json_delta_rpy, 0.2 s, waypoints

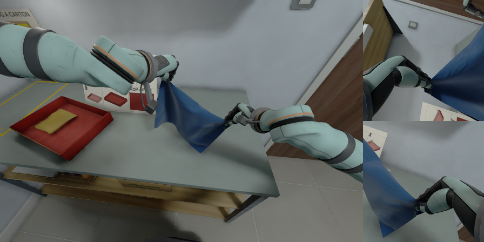R 516 -89 967, 17 49 -85, 99 -10 14, 0, tips 11 31 105, 18 41 105, 3 38 106. L 541 107 1104, 60 15 -79, -66 64 -38, 0, tips 13 -33 106, 17 -44 106, 2 -40 106. Base. Head 8 36. Camera 177 12 1314, 68 11 -73, 14 -99 -3

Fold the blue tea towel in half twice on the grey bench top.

{"right": {"position": {"x": 1.6, "y": -12.8, "z": 12.1}, "rotation": {"roll": -4.4, "pitch": -1.1, "yaw": 0.0}, "thumb": {"thumb_x": 3.1, "thumb_y": 22.4, "thumb_z": -8.8}, "index": {"index_x": -2.1, "index_y": -12.2, "index_z": -5.1}, "middle": {"middle_x": 1.4, "middle_y": -6.6, "middle_z": -3.6}}, "left": {"position": {"x": -2.6, "y": 1.5, "z": -9.5}, "rotation": {"roll": -3.2, "pitch": 2.8, "yaw": 4.7}, "thumb": {"thumb_x": 2.3, "thumb_y": -25.4, "thumb_z": -9.1}, "index": {"index_x": -1.3, "index_y": 16.4, "index_z": -6.8}, "middle": {"middle_x": 1.9, "middle_y": 6.2, "middle_z": -3.5}}, "base": {"forward": 0.0, "left": -0.1, "turn_left": 0.0}, "head": {"pan": -0.4, "tilt": 0.0}}
